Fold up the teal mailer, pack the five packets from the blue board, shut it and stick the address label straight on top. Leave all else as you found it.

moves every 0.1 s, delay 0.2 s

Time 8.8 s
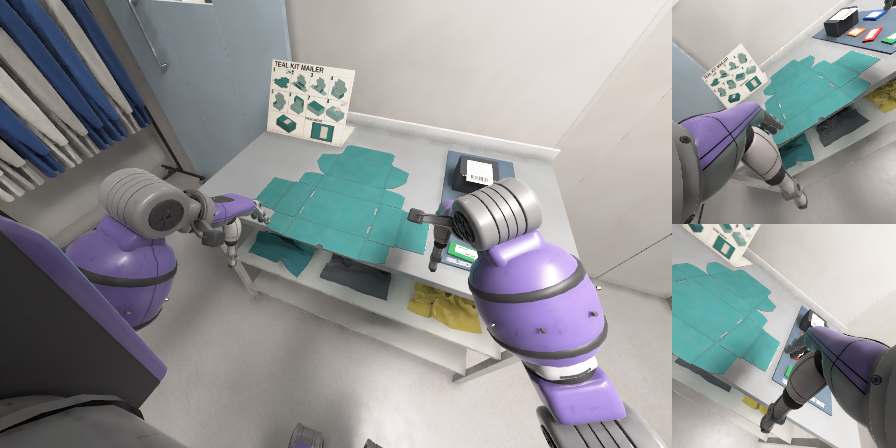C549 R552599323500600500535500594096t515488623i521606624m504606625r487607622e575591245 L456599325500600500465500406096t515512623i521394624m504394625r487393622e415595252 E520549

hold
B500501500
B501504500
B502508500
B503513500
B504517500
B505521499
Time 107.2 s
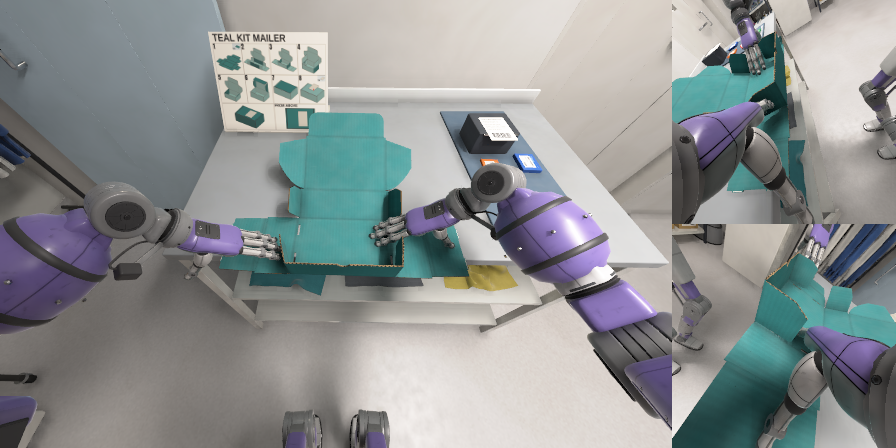C554 R549625324508600500401508508096t515470614i526641600m504655601r482645597e596580258 L447616307488599496406487470096t517531614i527357597m504347603r481356599e390569245 E500554

L523502509500505500500m500499498
L524504503500506500500i500498498m502501501
L524505496500507500500i500497497m502499498
L518505494500506500500i501497497
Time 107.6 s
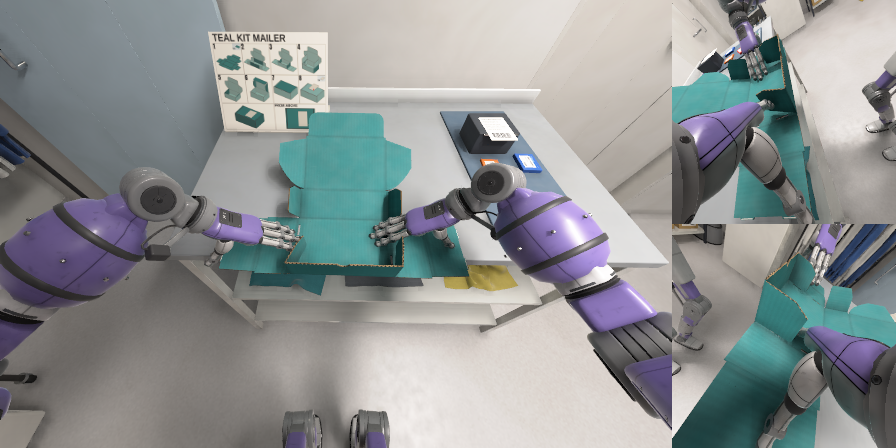C554 R549625324508600500401508508096t515470614i526641600m504655601r482645597e596580258 L456616312488599497404487476096t517531614i526357598m502346602r482356597e396574252 E500554

L511503496500504499500m501496495
L505502498i502498497
L502501500500501500500i503496493
Lm500500499
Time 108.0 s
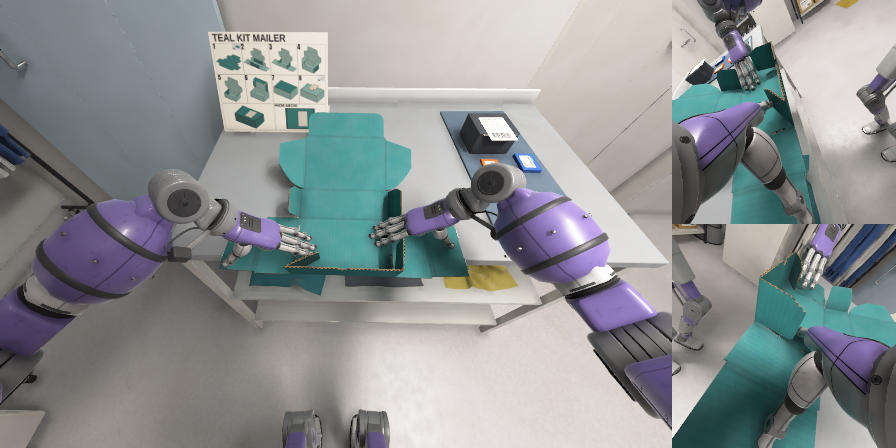C554 R549625324508600500401508508096t515470614i526641600m504655601r482645597e596580258 L463618310488599498402488483096t517531614i526354595m504346601r482356597e399576253 E500554

L500500501i503496493
Li502496493
Li500496493m500497496
Li499496493
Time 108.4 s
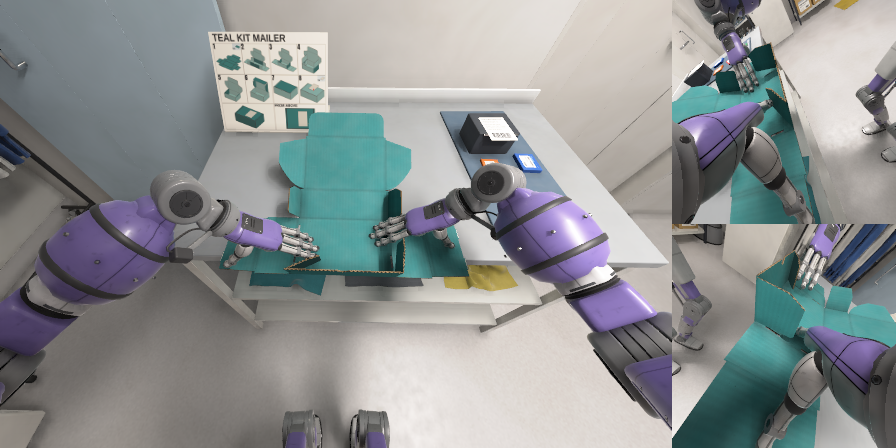C554 R549625324508600500401508508096t515470614i526641600m504655601r482645597e596580258 L463618310488599498402488484096t517531614i529352592m504347603r482356597e399576254 E500554

Li498496493
Li498496493
hold
Li501497496
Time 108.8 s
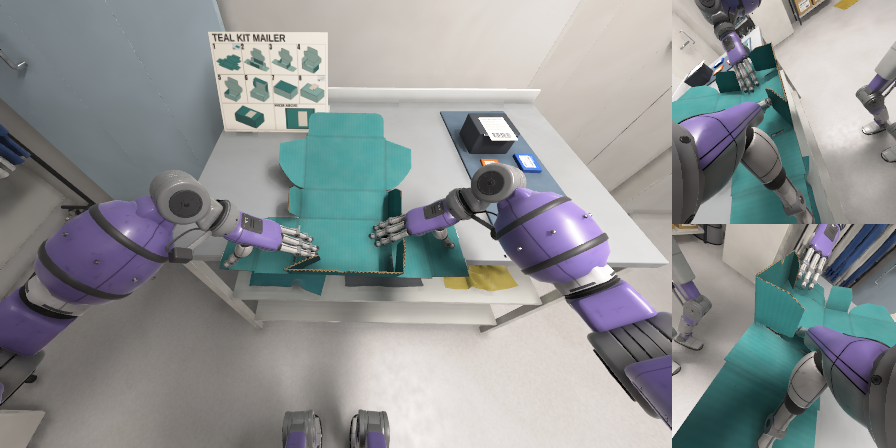C554 R549625324508600500401508508096t515470614i526641600m504655601r482645597e596580258 L463618310488599498402488483096t517531614i526350588m504346601r482356597e399576254 E500554

Li504499499
Li505502503
Li505508511
Li504510513
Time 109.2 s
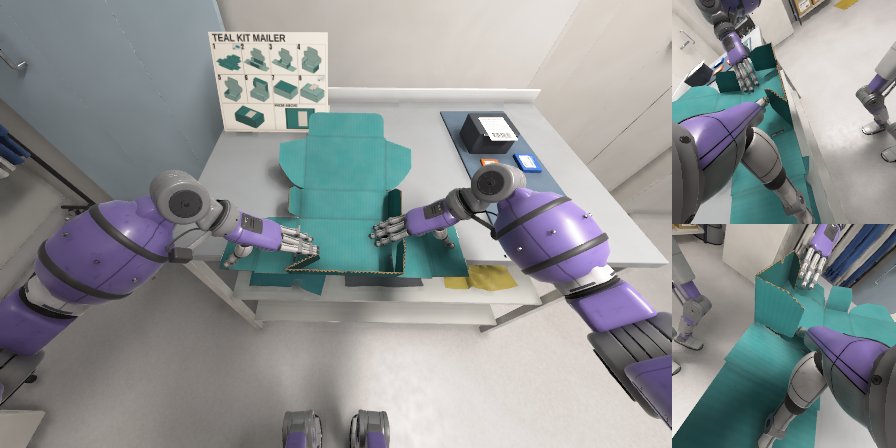C554 R549625324508600500401508508096t515470614i526641600m504655601r482645597e596580258 L463618310488599498402488483096t517531614i527348585m504345601r482356597e399576254 E500554

Li502508509
Li499498498
Li495494494
Li492494493
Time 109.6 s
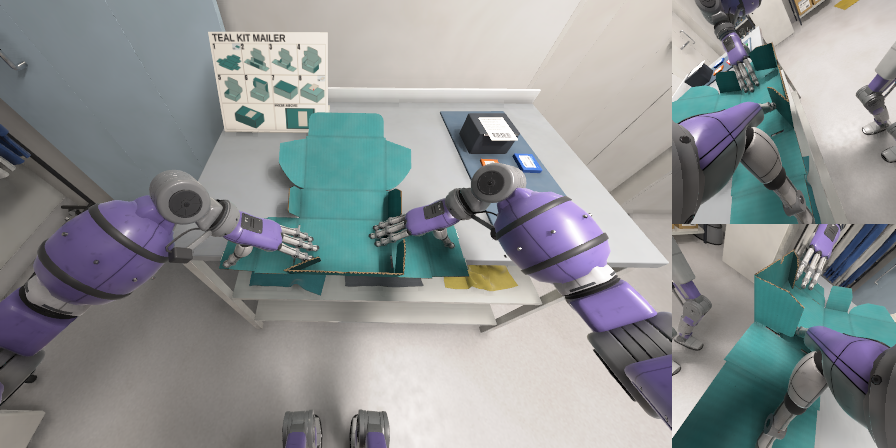C554 R549625324508600500401508508096t515470614i526641600m504655601r482645597e596580258 L463618310488599498402488483096t517531614i530361602m504345601r482356597e399576254 E500554

Li492495493m500499498
Li495496493
Li502496494
Li509496494m500497496
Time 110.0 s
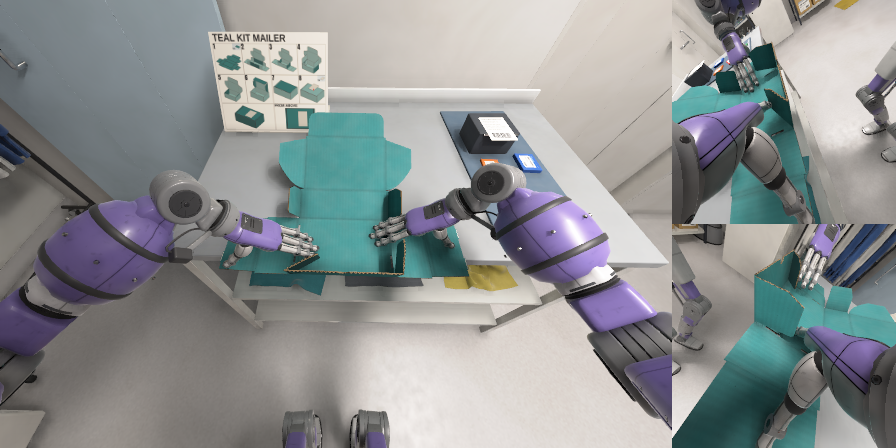C554 R549625324508600500401508508096t515470614i526641600m504655601r482645597e596580258 L463618310488599498402488483096t517531614i521354593m504346602r482356597e399576254 E500554

Li513496494
Li514497494
Li512499495m500498497
Li505501500
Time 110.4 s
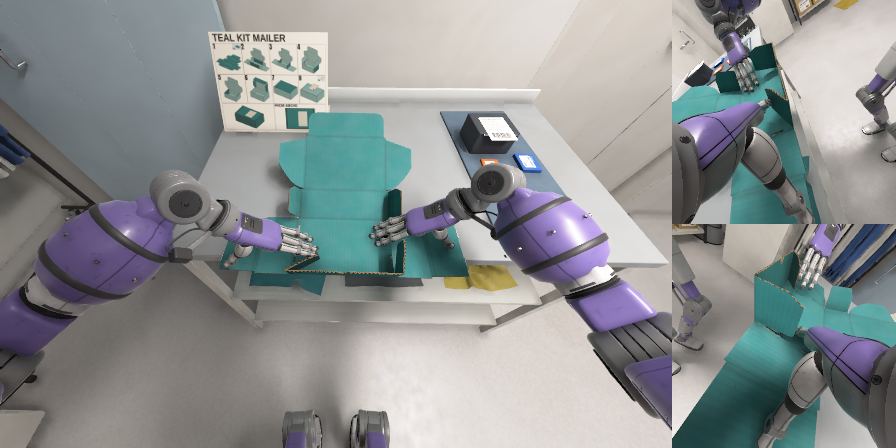C554 R549625324508600500401508508096t515470614i526641600m504655601r482645597e596580258 L463618310488599498402488483096t517531614i532350588m504346601r482356597e399576254 E500554

Li496502504
L496500502500499500500i487501503
L490498505500497500500i487501502m500497496
L484497506500495500500i487502502
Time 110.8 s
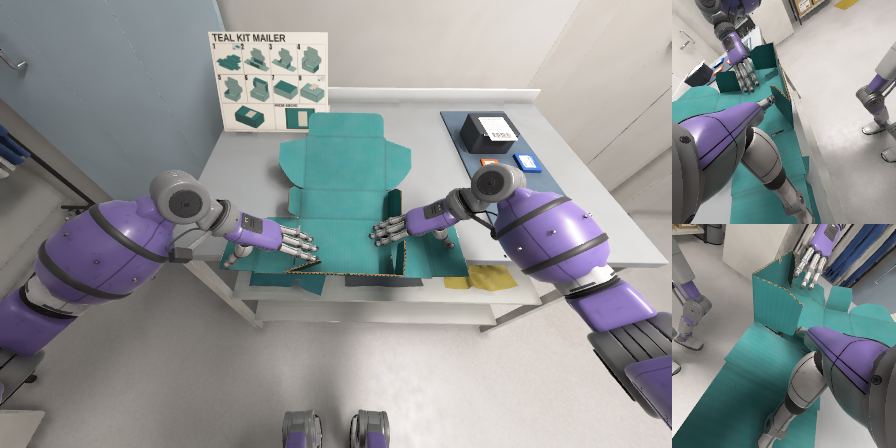C554 R549625324508600500401508508096t515470614i526641600m504655601r482645597e596580258 L462617310488599498402488483096t517531614i531352591m504347602r482356597e398576253 E500554

L481496506500493500500i493504505
L480497502500494500500i502504505
L480498496500496500500i507503504
L480499493500497500500i507501501
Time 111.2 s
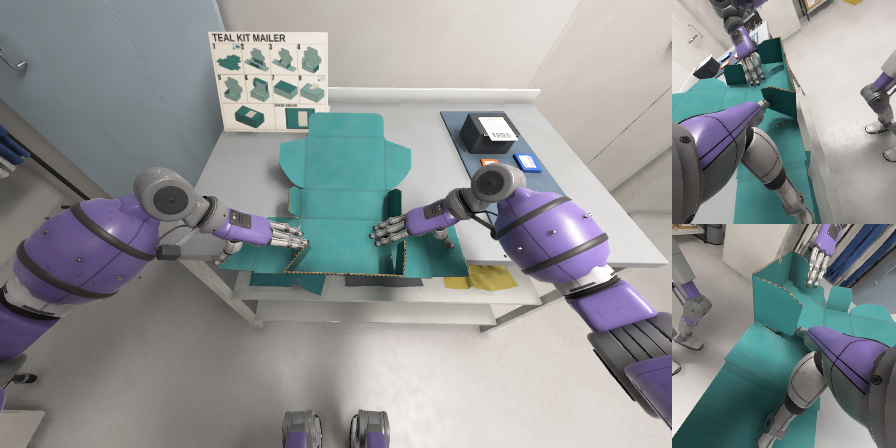C554 R549625324508600500401508508096t515470614i526641600m504655601r482645597e596580258 L456616312488599497404488475096t517531614i519355594m504345601r482356597e394573250 E500554

L479500491499497501500m500498497
L485501492499498501500m503495493
L493501496m508495493
Lm511495492
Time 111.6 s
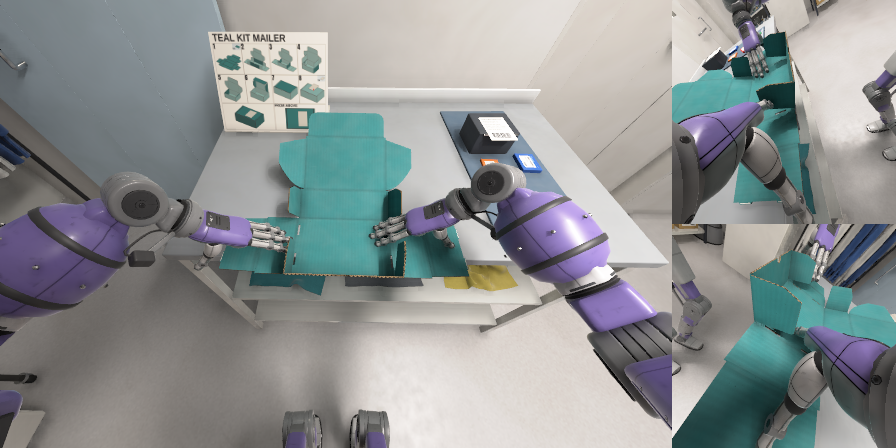C554 R549625324508600500401508508096t515470614i526641600m504655601r482645597e596580258 L447615309488599496405488470096t517531614i526357597m500344599r482356597e389568244 E500554

Lm512498495
Lm510501500
Lm505503505
L500501500m500505507
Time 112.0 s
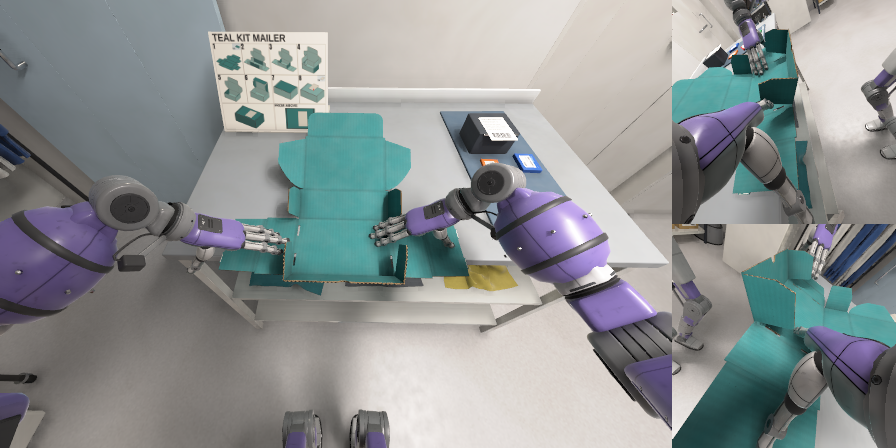C554 R549625324508600500401508508096t515470614i526641600m504655601r482645597e596580258 L446615308488599496406488469096t517531614i527357597m509338590r482356597e389567244 E500554

L489498493m495507510
L475494485m492512516
L476494485m495513515
L490497493m500514514
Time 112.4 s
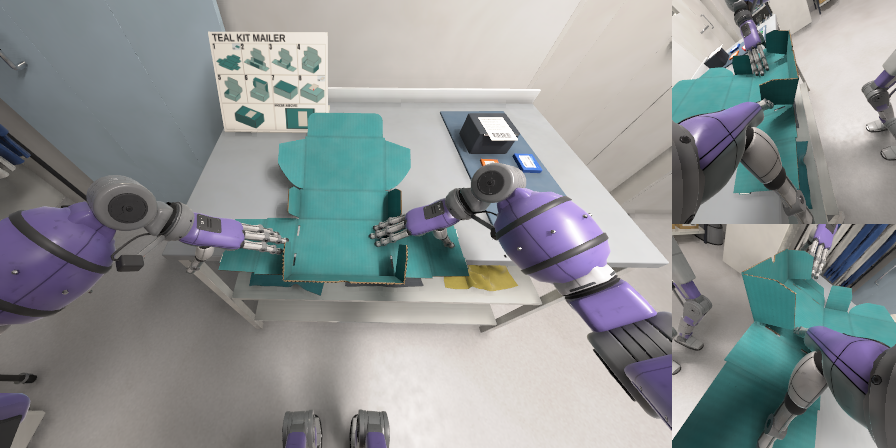C554 R549625324508600500401508508096t514470614i526641600m504655601r482645597e596580258 L443614306489599496406488469096t517531614i527357597m502342596r482356597e385563240 E500554

L498499500m503502502
Lm504495495
L500501501500500500500m503492492
L500501501t501500500m501496496
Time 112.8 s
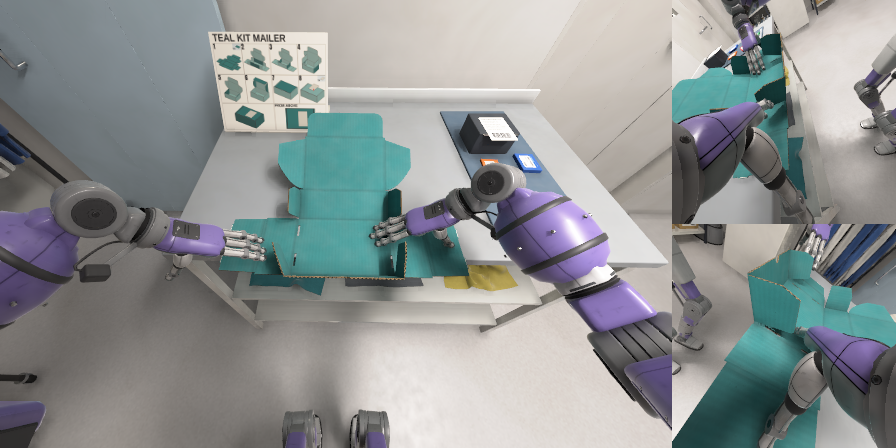C554 R549625324508600500401508508096t514470614i526641600m504655601r482645597e596580258 L438613303488599496405488470096t517531614i527357597m503352608r482356597e383560238 E500554

Lt499500500m501497497
Lt499500500
L500500501
hold
Lt501500500
hold
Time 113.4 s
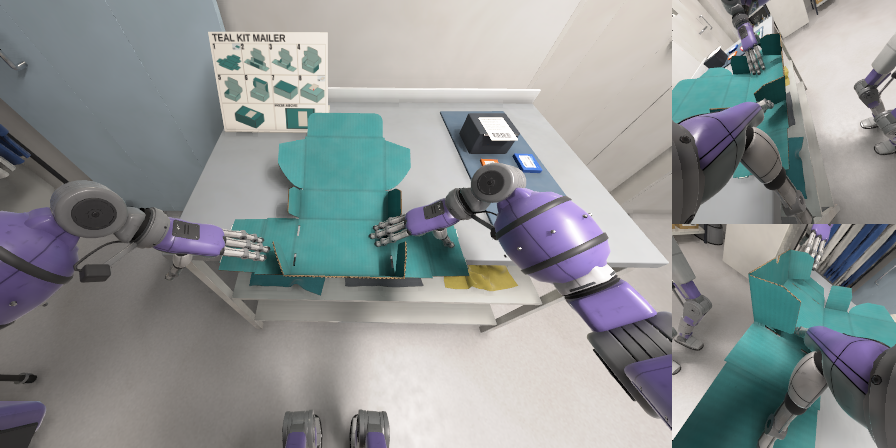C554 R549625324508600500401508508096t514470614i526641600m504655601r482645597e596580258 L438613303488599496405488470096t518531614i527357597m505346602r482356597e383560238 E500554

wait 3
L511506496500497500500
L522511492500495500500
L524508500500498500500
L520501512500501500500
L519499517500503500500
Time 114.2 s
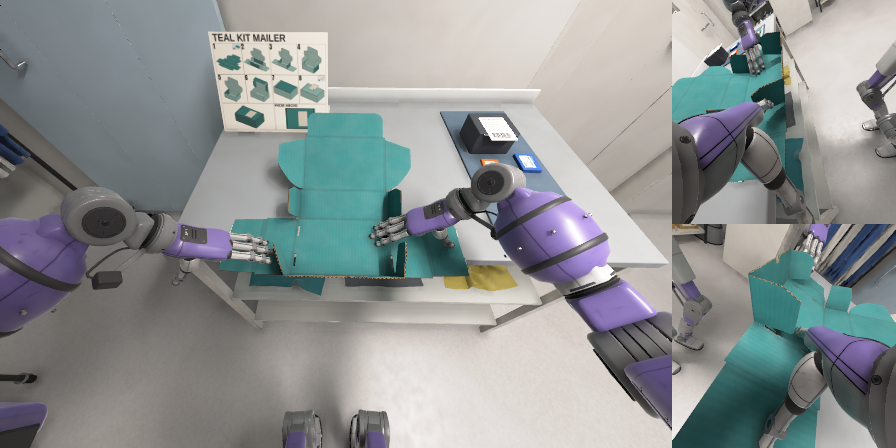C554 R549625324508600500401508508096t514470614i526641600m504655601r482645597e596580258 L444616301488599496407488466096t518531614i527357597m505346602r482356597e385564238 E500554

L520499516500505500500
L522501512500506500500
L524503507500506500500
L524506500500507500500
